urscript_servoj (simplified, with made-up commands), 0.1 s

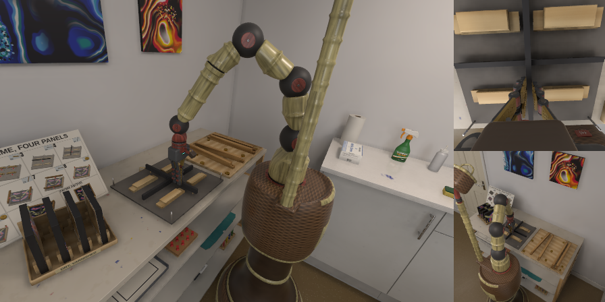R joints -27 14 34 103 0 29 27, 471 220 914, 0 0 -100, -1 -100 0, 11. Torso joints 263. Base. Camera -107 872 1515, 41 -79 -45, -86 -50 10
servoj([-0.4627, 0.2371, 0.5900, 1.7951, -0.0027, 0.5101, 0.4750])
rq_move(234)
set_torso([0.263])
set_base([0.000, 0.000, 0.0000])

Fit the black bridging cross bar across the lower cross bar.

servoj([-0.4643, 0.2376, 0.5925, 1.7971, -0.0011, 0.5057, 0.4749])
rq_move(255)
